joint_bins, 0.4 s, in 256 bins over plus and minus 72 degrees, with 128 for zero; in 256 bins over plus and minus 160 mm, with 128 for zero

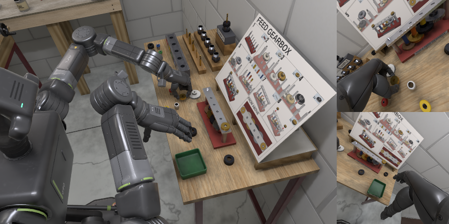R joints 117 15 -68 107 -104 111 -94, 437 10 210, 0 0 -100, 100 0 0, 96, tips 15 -12 123, 21 106 124, 4 106 125, -13 107 122, -28 104 102. L joints 126 69 -117 111 70 -60 52, 533 338 26, 0 0 -100, -100 -6 0, 12, tips 15 -28 124, 15 -65 125, 7 -45 63, -10 -43 56, -22 -42 51. Torso joints 182. Base. Camera 440 -418 782, 2 67 -74, 98 -14 -10

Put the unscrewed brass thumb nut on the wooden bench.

128 128 128 128 128 128 128 255 128 128 128 128 128 128 128 128 128 128 128 128 128 128 128 127 128 128 128 127 128 128 0 128 128 128 128 128 128 128 128 128 128 128 128 128 128 128 128 128 128 128
